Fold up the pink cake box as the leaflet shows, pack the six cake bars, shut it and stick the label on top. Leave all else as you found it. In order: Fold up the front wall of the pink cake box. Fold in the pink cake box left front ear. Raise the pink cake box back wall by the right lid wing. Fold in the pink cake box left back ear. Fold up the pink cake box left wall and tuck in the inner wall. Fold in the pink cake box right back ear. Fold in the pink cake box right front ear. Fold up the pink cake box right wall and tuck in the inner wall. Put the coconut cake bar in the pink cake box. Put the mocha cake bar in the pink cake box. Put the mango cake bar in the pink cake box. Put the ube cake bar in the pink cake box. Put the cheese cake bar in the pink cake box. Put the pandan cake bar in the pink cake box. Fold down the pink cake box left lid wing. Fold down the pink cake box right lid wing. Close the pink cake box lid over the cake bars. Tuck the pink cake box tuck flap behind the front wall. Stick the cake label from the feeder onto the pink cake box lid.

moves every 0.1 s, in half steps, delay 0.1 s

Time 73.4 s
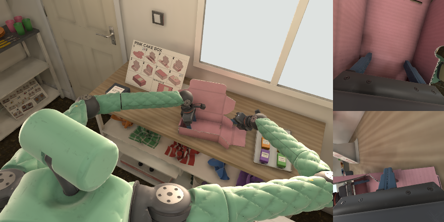C545 R586777499460569560575562477000e627694349 L533784499525597492471500404090e398712468

R451494456491498482500
R444494470491498482500
R436494487489498481500
R436496502491498482500
R438496519491496482500
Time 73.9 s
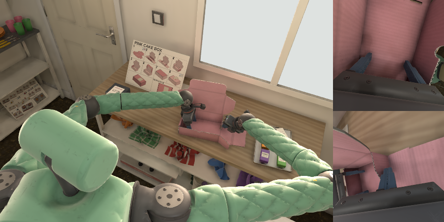C545 R573776495471579554584549474000e627692351 L533784499525597492471500404090e398712468

R443496533491496482500e483504576
R453496548491498482500
R468496553492498484500
R483498535495498489500
R497496507
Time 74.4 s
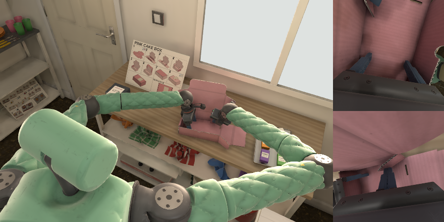C545 R563777505481586548590534473000e623693367 L533784499525597492471500404090e399712468

R521496467
R542496441
R560496443
R564496452498500501500
R560498439495498503500
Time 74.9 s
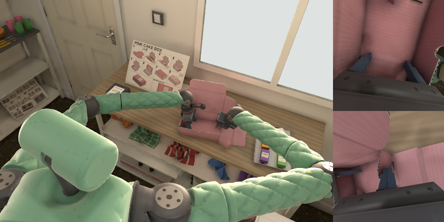C545 R576776493481586547590534473000e627691354 L533784499525597492471500404090e399712468

R551496414492496506500
R547496397490496507500
R541496391489496509500
R519498391489494509500
R491498393488494508500
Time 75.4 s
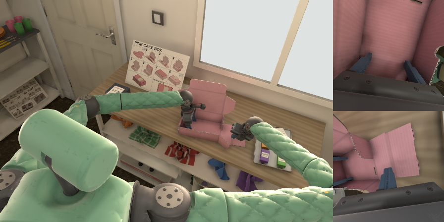C545 R586776469474588539589538474000e630686330 L533784499525597492471500404090e398712468

R462500403488494508500
R439500423488494508500
R423502479488494508500
R427504531488496508500
R470502549492496503500e500516577
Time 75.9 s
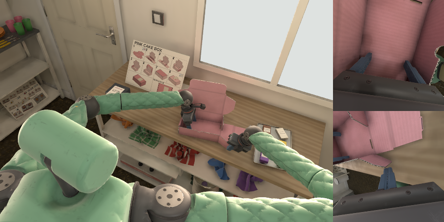C545 R571777458466590528587541474000e630686328 L533784499525597492471500404090e399712468

R521498539496498498500
R541494540498500494500
R532498548498500494500
R515498559498500494500
R501496567497500492500
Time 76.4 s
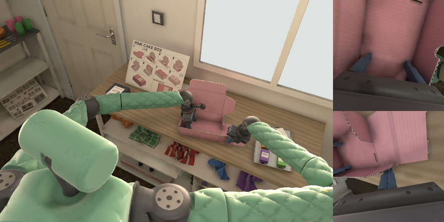C545 R578777470469591526589537474000e629687339 L533784499525597492471500404090e399712468

R483494564499500491500
R468492560500500493500
R455492544500502493500
R446494531499502491500e488502561
R438496515498500494500
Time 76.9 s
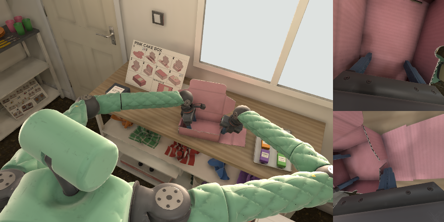C545 R568776484477594525591530473000e627689355 L533784499525597492471500404090e399712468

R435496500498500494500
R437500482498500494500
R443500473498500494500
R467500479
R493500493
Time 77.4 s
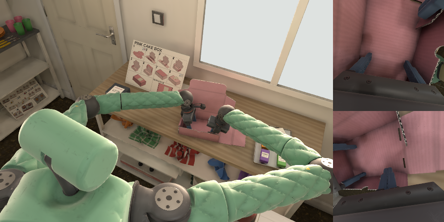C545 R555777480481595524593526472000e625690360 L533784499525597492471500404090e399712468

R532498512
R563496523
R577498511
R578500491499500498500e506492479
R590498481492498491500
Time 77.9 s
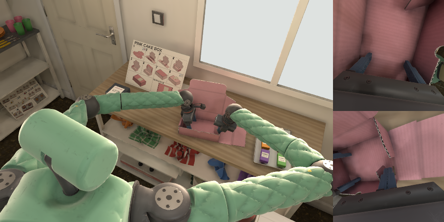C545 R571777483481595523593526472000e627689356 L533784499525597492471500404090e399712468

R608494481483498485500
R622496484478498481500
R620500485478498481500
R613516482478498481500e495498525
R597528484479498483500 Le517510493
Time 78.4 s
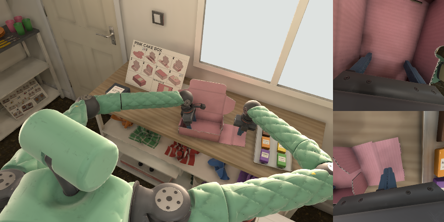C545 R601779478495600506596507472000e627687355 L533784499525597492471500404090e398712468

R558520490487500487500
R518506495
hold
hold
R498504497
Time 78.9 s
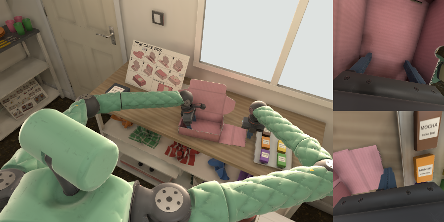C545 R609782477500600500596500471000e626687357 L533784499525597492471500404090e398711468

R498512494
R497518495
R493518497
R488510501
R485502503
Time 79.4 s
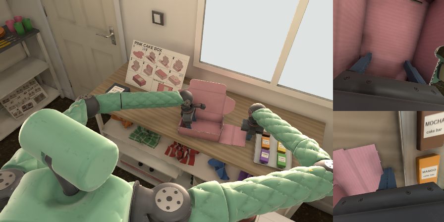C545 R608785477501600500596499471000e626688357 L533784499525597492471500404090e399711468

R481502503
R483502504500500500500
R483502504
R481500503
R481492503
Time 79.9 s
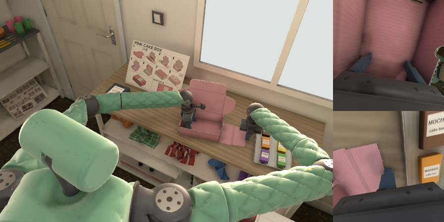C545 R607785477502600499596498471000e626688358 L533784499524597492471500404090e399711468

R481482503
R481462503
R477446506
R469432508
R459422510 L501520497500500500500
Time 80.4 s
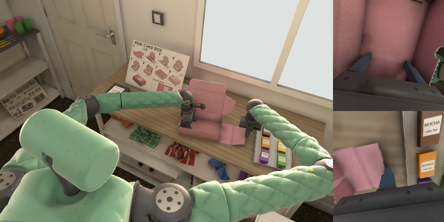C545 R604776478502600499596498471000e626686357 L533784499524597492471500404090e398711468

R442414517
R438418519502500503500
R484450506507500507500
R543490488512500514500
R573542476516500521500
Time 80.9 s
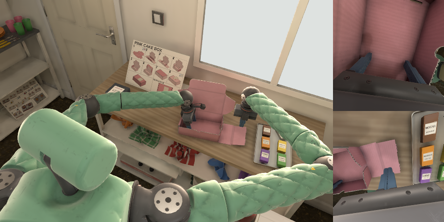C545 R601763479494600505596507471000e627684354 L533784499524597492471500404090e399711468

R568578479518502524500e507512464
R540598488517502525500
R513592498514500524500
R502558499507500514500
R499518498
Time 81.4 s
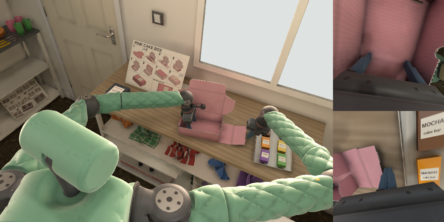C545 R609783477477596515592527473000e628688348 L533784499524597492471500404090e399711468

hold
hold
hold
hold
R498498501
hold
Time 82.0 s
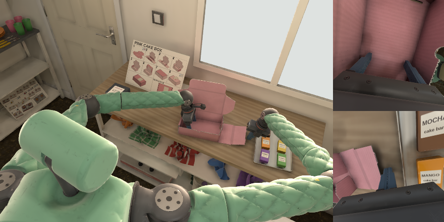C545 R609783477477596515592527472000e628689348 L533784499524597493471500404090e399711468

hold
hold
R482500502503500508500
R468502507506500516500
R466488506507500517500
R468468507507500517500
